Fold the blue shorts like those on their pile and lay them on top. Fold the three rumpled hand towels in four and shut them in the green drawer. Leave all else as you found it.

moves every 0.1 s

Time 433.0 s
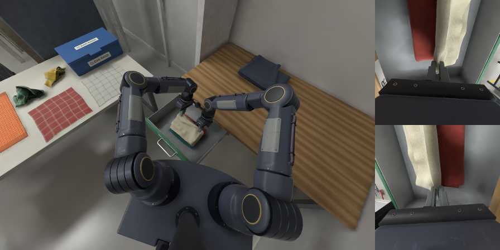C562 R525704348480596481569527567007e581595321 L496705378480596481431472433008e451608353 E515562

R508513507508500492500 L507513507509500491500
R507515506509500491500 L507514506509500491500
R505515504509500492500 L505514505508500492500
R503514502507500493500 L504515502507500493500
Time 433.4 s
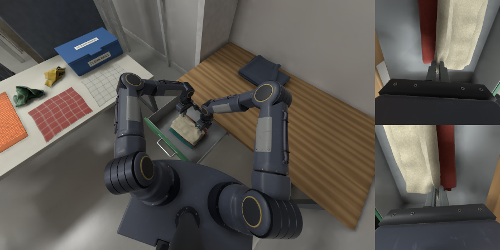C562 R528710350490599491571513569007e573593323 L499710380490599490429486431007e447610353 E515562

R503512501505500494500e487501502 L502512501506500495500e489509498
R502509501504500496500e486501502 L501508500504500496500e491507497
Re490499501 L501504500
R501501499501500499500 L501501499501500499500
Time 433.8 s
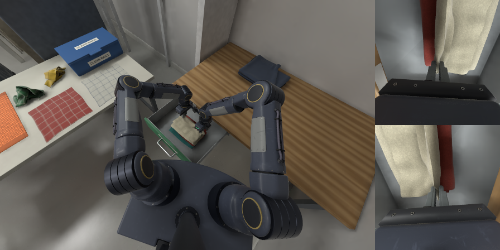C562 R528714351495600496572506569007e568593324 L500714381496600495428494431007e444613352 E515562

hold
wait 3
R501499499501500499514 L500499500501500499515
R501499500501500498512 L500499500502500499512
R501499499502500498500 L500499500502500499500
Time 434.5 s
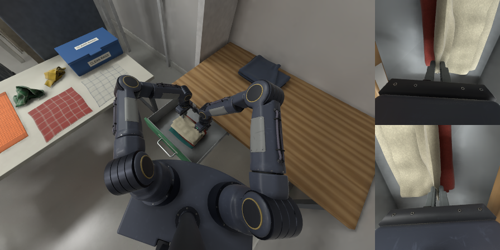C562 R528714351496600497572505570007e567592324 L500714381497600497428495430019e443612352 E515562

R501499499502500499521 L500499500502500499509
R501499499502500499500
R500499500501500499519 L501498500501500499519
R500499500501500499500 L501498499501500498500
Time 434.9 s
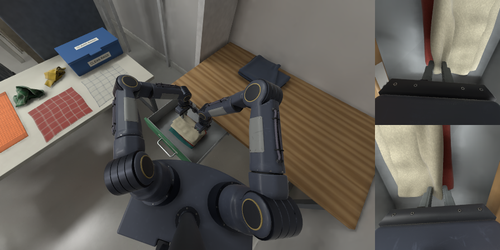C562 R529714351498600499572502570032e565591324 L500714381498600498428497430020e443612352 E515562

R501499500501500499516 L501498499501500498528
R501498499501500499500 L501499499501500499500
R500498499501500499500 L501499499501500499500
R500499499
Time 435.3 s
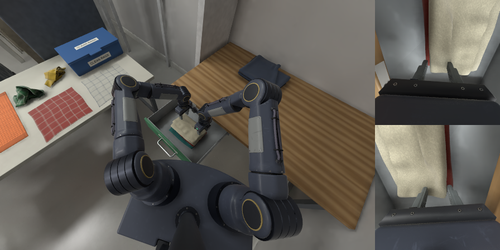C562 R529713351499600500572500570048e564590323 L500714381500600500428500430048e441611352 E515562

hold
hold
R501493499 L501493499
R500486499 L500486499
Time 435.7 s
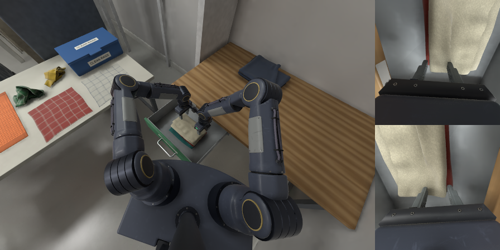C562 R529712351500600500572500570048e564589323 L500712381501600500428500430048e441611352 E515562

R500478499 L500478499
R500473498500500500503e508483494 L500473499500500500497
R501470498e510481493 L500470499
R501470497e509481492 L499470498
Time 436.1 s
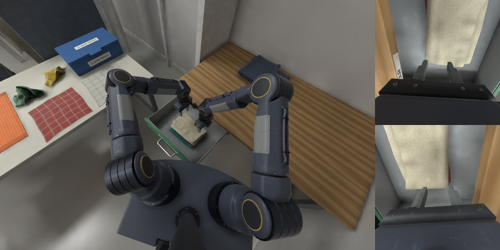C562 R529701351500600500572500570051e566582320 L500701381501600500428500430046e439604351 E515562

R501471495500500500495e507480491 L497470497500500501508
R500471492500500500493e506479490 L495470496
R500472489e506479489 L495471495
R500474488 L494474495
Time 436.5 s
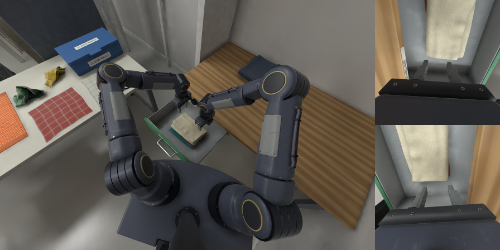C562 R529689348500600501572500570046e569572316 L498689380500600500428500430046e436595349 E515562

R500479489 L495479495500500500500
R500485492 L496484496500500500503
R500492495 L498491497
R501496498 L500497498500500500495
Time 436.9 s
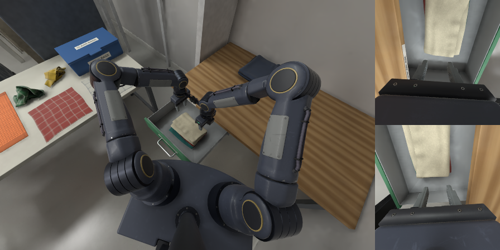C562 R529684345500600500572500570044e570567313 L496684379500600500428500430049e434590347 E515562

R501499499
hold
L500499499500500500505
hold
hold
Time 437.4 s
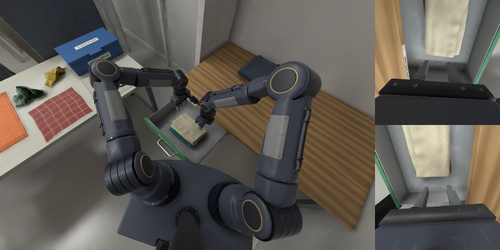C562 R529684345500600500572500570044e570567313 L496684379500600500428500430044e434590347 E515562

R504497496500501500504 L497499492501500499500e493499497
R508495493 L493499483502500498500e486496493
R513492490500503500500 L488499473503500497503e480492489
R516490488500504500507 L486499468504500497497e478488486
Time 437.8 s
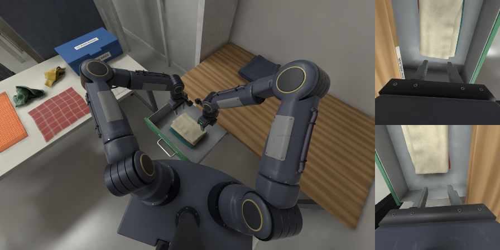C562 R532682343500600500574500567051e572565311 L492684371503600503428504430047e428588344 E515562

R518489487500504500500 L484501466504500496500e477487484
R519489487500504500500 L484502466504500496492e477488483
R521489486500504500500 L483503465504500496500e478489482
R523489485500504500506 L482503465504500496500e478490481
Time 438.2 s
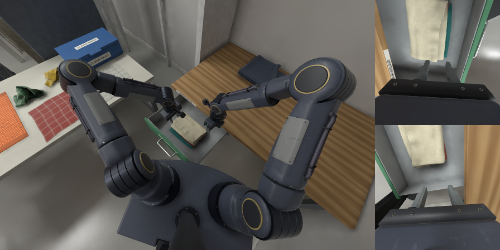C562 R541677337500600500578500563057e577559305 L485685357509599509429513431039e419583337 E515562

R525488484500505500500 L482504465504500495500e478492480
R525488484500505500504 L482505466505500495497e478495480
R526487483500505500500 L481506465505500495507e476499479
R527487483500505500505 L482506466505500495500e474505478
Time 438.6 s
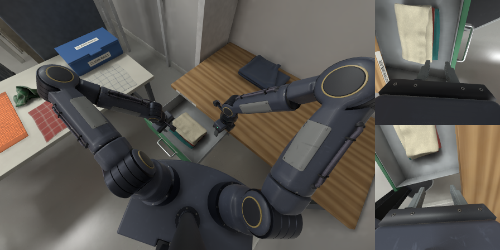C562 R550673331500600501581500558061e584553297 L478687345516598515430522432036e409580328 E515562

R528487483500506500500 L482511468506500494500e468518475
R529488483500506500504 L483517469506500493500e463531471
R527488483500506500500 L485522473506500494500e461542469
R526488484500505500504 L487526477506500494497
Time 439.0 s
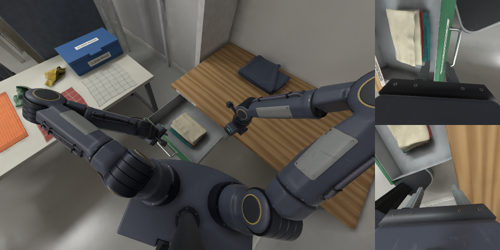C562 R562667324499600501587500550074e591547286 L470695332525594524433535434036e394591317 E515562

R525489485500505499500 L489529479506500494500
R525490485499505499504 L489530480506500495507e468558444
R524491485499505500500 L490531482506500495500e476557437
R524491485500505500500 L490532484506500495500e483552430
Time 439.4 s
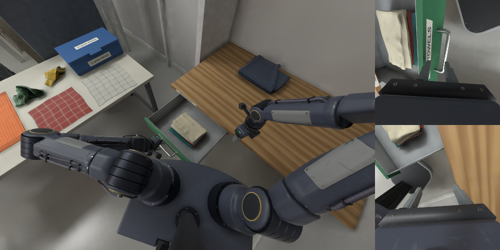C562 R572663318500600500590500544078e595543276 L466708324533589531436546438033e381614295 E515562

R520493489 L493526487505500496500e492540439
R515495492500502500500 L494520491504500497500e498531448
L497510496e501516473
R503499498500501500505 Le500505490
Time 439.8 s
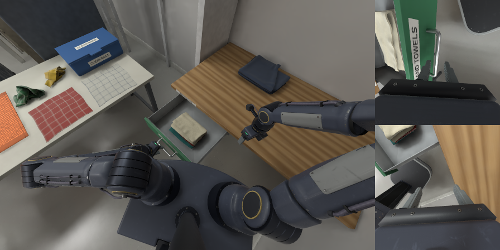C562 R577661315500600501591500541078e597542270 L463715322536586535438551440033e378627275 E515562

hold
hold
R500499499
hold
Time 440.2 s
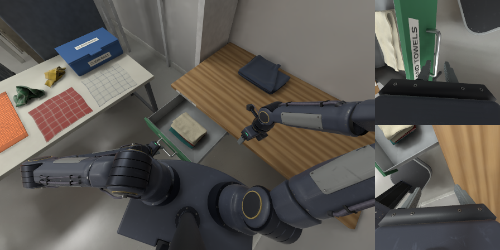C562 R577661315500600501591500541083e597542270 L463715322536586535438550440033e378627275 E515562

R500499499500500500497
hold
hold
L502503501500500500503
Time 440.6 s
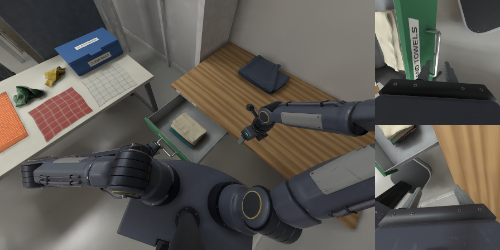C562 R577661315500600500591500541080e597542270 L463715322536586535438550440033e378627275 E515562

L504508502500500500497e503514498
L506513504e506523495
L507516506500500500496e508528493
L508518507500500500506e509530493
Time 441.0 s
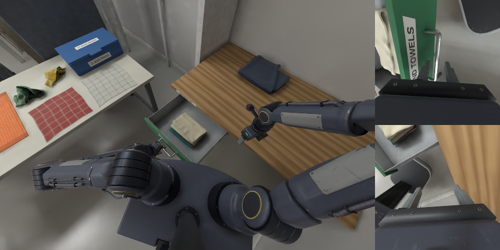C562 R577661315500600501591500541080e597542270 L466720324536586535438550440034e380636274 E515562

L507517507500500500490e510528492
L506515505e509524491
L504510503500500500503e507516494
L502505501e504509497
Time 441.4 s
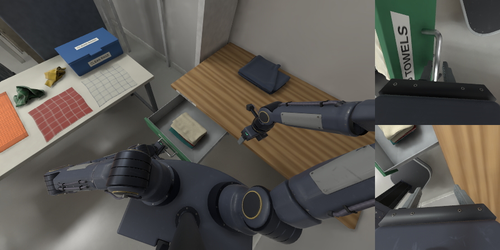C562 R577661315500600500591500541080e597542270 L468727326537586534438550440024e384645271 E515562

Le501502499
hold
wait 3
L500500500500500500490
hold
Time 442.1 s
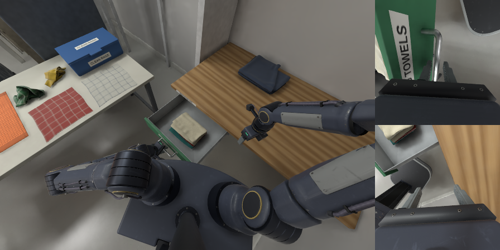C562 R577661315500600500591500541080e597542270 L468727326537586534438550440027e384646270 E515562

hold
hold
hold
hold
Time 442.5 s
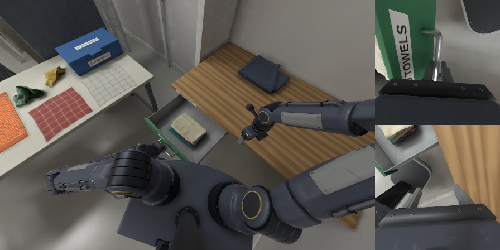C562 R577661315500600500591500541080e597542270 L468727326537586534438550440018e384646271 E515562

L500499499500500500491
hold
hold
hold
L500500498500500501497
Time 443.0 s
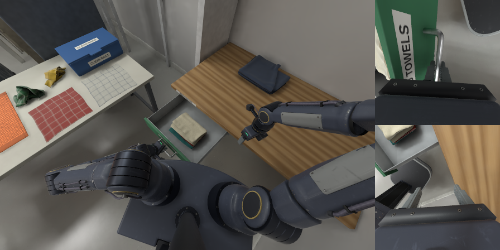C562 R577661315500600500591500541080e597542270 L468727326537586535439550439012e384646271 E515562

L500500498500500501497
L500500498501500501504
hold
L500500498500501500500
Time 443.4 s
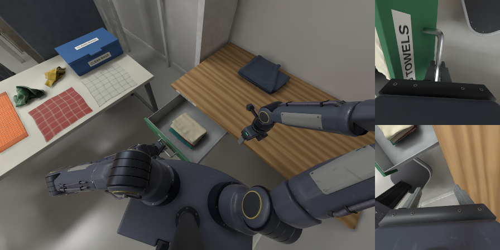C562 R577661315500600500591500541080e597542270 L468727327536586535439551439012e384646270 E515562

hold
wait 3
L503500501
L506500505
L512500510501501500500
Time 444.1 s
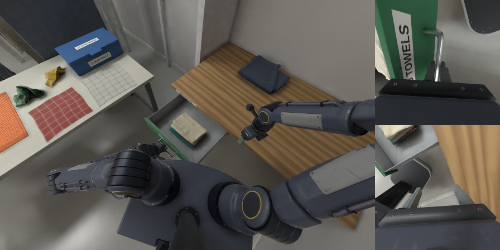C562 R577661315500600501591500541080e597542270 L469727327536586535439550439012e385647272 E515562

L515500513502501499500
L517500515
L517500515
L517500516501501499500
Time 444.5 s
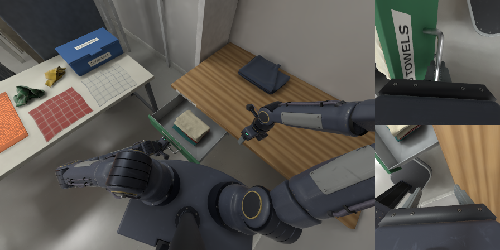C562 R577661315500600501591500541080e597542270 L474727332537586536439551440012e387652278 E515562

L517499516502501498500
L518499517
L520499518503501498500
L521499519503501497500e513515515
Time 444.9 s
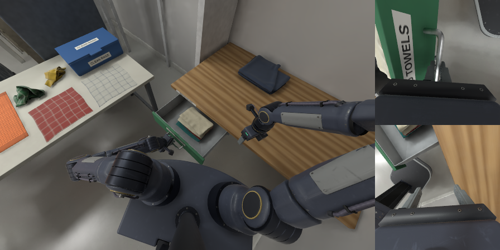C562 R577661315500600501591500541080e597542270 L482727340538585537440553440012e391657285 E515562

L521499519503501497500e513514514
L521499520503501497500e514513516
L522499520503501498500
L522499520503501498500
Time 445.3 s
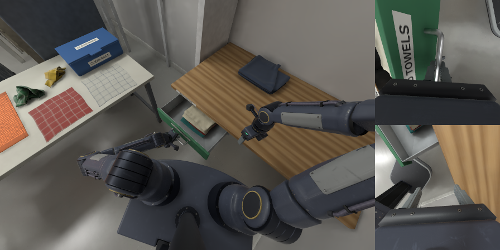C562 R577661315500600501591500541080e597542270 L490727348541582540442557442012e397662291 E515562

L521499519503501497500
L521498519503501497500
L521498519503501497500e513505521
L521498520503501497500e513501525
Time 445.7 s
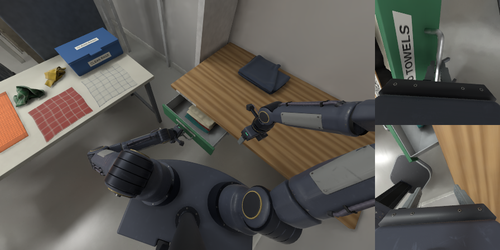C562 R577661315500600500591500541080e597542270 L498726356544579542444561444012e403666298 E515562

L521498520503501497500e513500524
L520498518503501498500e513498524
R500500499 L518498516503501498500e511495524
L517498515503501498500e511498519
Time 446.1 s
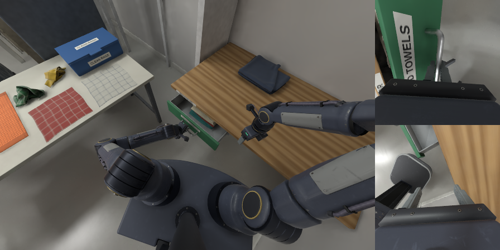C562 R577661315500600500591500541080e597542270 L506726363546577545446564446012e408665308 E515562

L517498514503501498500e512502513
L516498514503501498500e512503511
L516498514503501497500e511499515
L516498513503501497500e510494519
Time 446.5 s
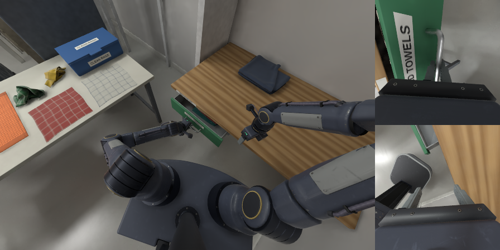C562 R577661315500600500591500541080e597541270 L513726370548574547448568448012e413666314 E515562

L516498513e511496517
L516498513502501498500e513500511
L515498512502501498500e512503508
L512499509e510501507
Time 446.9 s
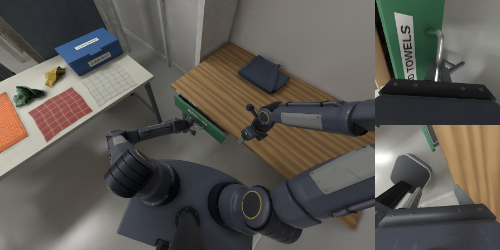C562 R577661315500600500591500541080e597542270 L518726375550572549449570449012e418665319 E515562

L510499507e509500508
L509499507e508497510
L509499506e507495512
L508499505e506493512
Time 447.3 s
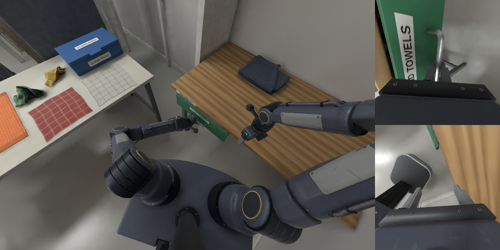C562 R577661315500600500591500541080e597541270 L522726379551571549450570450012e422664323 E515562

L506499503e505492511
L504499501e503495507
Le501498503
hold
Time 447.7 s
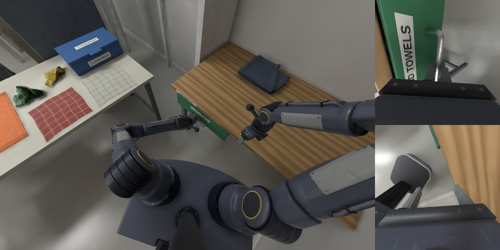C562 R577661315500600500591500541080e597541270 L524726380551571549450570450012e423662326 E515562

hold
L503499500
L504499502
L506499503
L506499503
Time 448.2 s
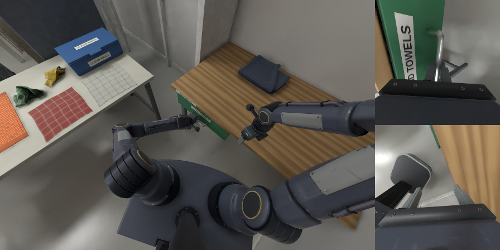C562 R577661315500600500591500541080e597541270 L525726381551571549450570450012e424662327 E515562

L505499502
L504499501
L504499501
L504499501
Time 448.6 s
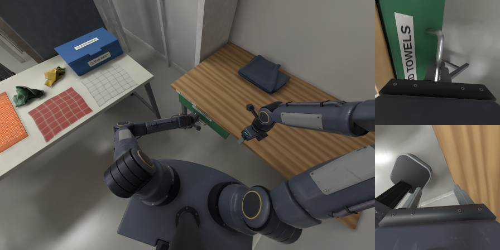C562 R577661315500600500591500541080e597541270 L526726383551571549450570450012e426662328 E515562

L504499501
hold
hold
L502499500501500500514
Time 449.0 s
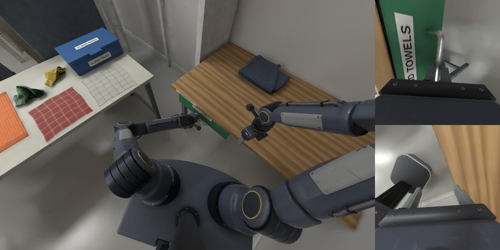C562 R577661315500600500591500541080e597541270 L527726383551571549450570450012e427662329 E515562

L501498500501500500522
L500498499
L499498499
hold
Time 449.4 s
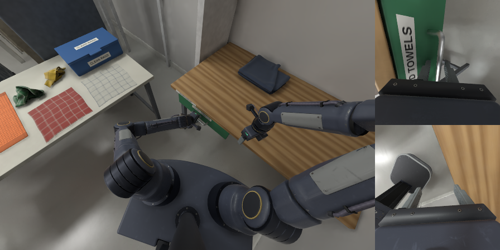C562 R577661315500600500591500541080e596541270 L526726383551571549450571450034e426662328 E515562

L497500499
hold
hold
L500499499
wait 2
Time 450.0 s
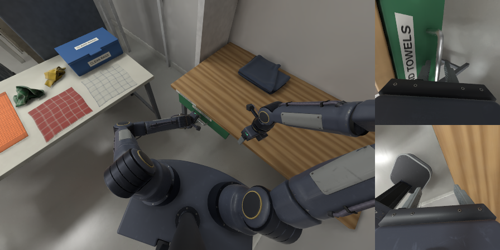C562 R577661315500600500591500541080e596541270 L526726383551571549450571450034e426662328 E515562

hold
hold
L499500499
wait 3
L497494496
L493489492
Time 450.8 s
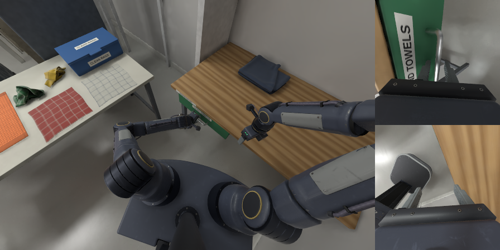C562 R577661315500600500591500541080e596541270 L526725382551571549450571450034e425662328 E515562

L487482488
L484478485500500500508
L483476483
L483477482499500500519
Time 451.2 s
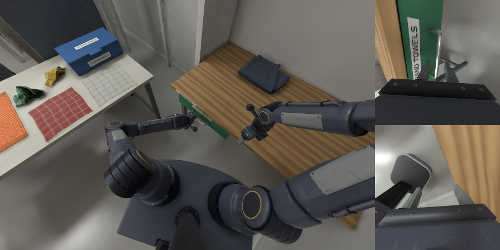C562 R577661315500600500591500541080e596541270 L520718377551571549449571451034e417658325 E515562

L482477481499500501500
L482477481499501501523
L482478482499501501500
L482479482499500501511e481485491
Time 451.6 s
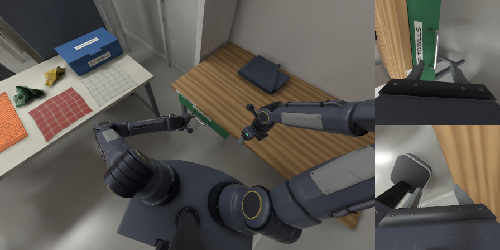C562 R577661315500600500591500541080e597541270 L512708369550572548448569450064e408650323 E515562

L482479481499500501500e482485490
L483480482499500502505e483485491
L486484485
L490489489499500501500
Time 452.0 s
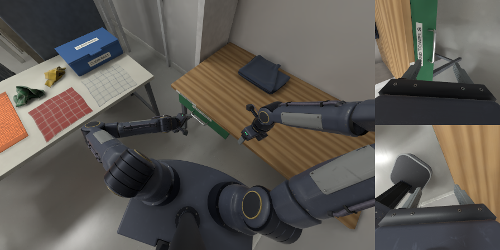C562 R577661315500600500591500541080e597542270 L505700362548574547447568449080e401645319 E515562

L494493493
hold
hold
hold
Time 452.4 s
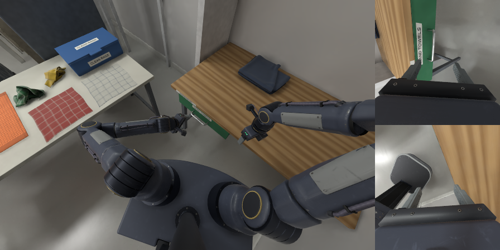C562 R577661315500600500591500541080e597542270 L503698361548574547447567448080e399643318 E515562

hold
hold
hold
hold
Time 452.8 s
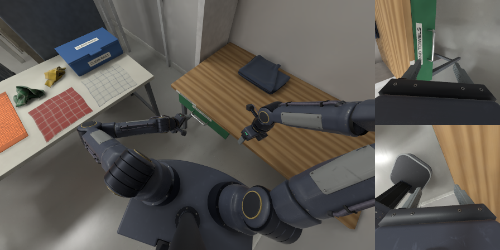C562 R577661315500600500591500541080e597542270 L503698361548574547447567448080e399643318 E515562

hold
hold
hold
hold
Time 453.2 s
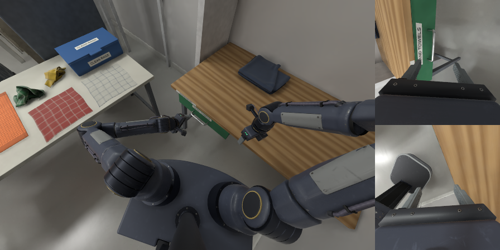C562 R577661315500600500591500541080e597542270 L503698361548574547447567448080e399643318 E515562

done
